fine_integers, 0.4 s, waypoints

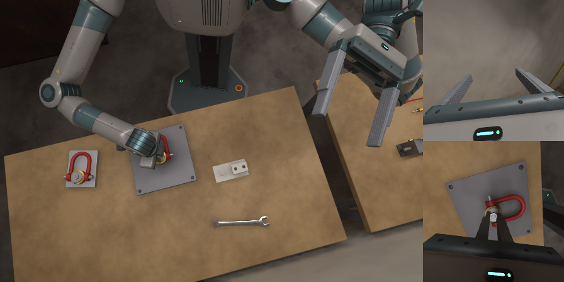R 552 -116 931, 0 0 -100, -100 1 0, 18. L 533 343 1518, 97 -23 -7, -19 -90 40, 128. Camera 694 118 1976, -22 -3 -98, -13 99 0
55226,-11636,93126,-22083,22326,-7,1799,53257,34305,151813,20196,1801,17877,12800

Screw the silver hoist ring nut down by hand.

55234,-11659,93157,-21848,22575,-10,0,53268,34325,151806,20193,1800,17891,12800
